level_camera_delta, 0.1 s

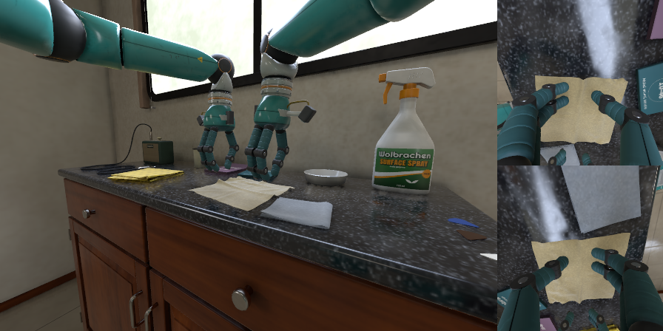R 42 67 398, -8 100 5, -64 -1 -77, 33, tips 0 -26 145, 12 25 147, -12 25 147. L -73 67 501, -1 100 -1, 64 2 77, 33, tips 0 25 145, 12 -25 147, -12 -25 147. Head 33 8. Camera 941, 0 14 99, 100 0 0

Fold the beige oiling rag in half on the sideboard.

R500523500499501501501t500500500i500500500m500501500 L503523500500501500501t500500500i500500500m500500500
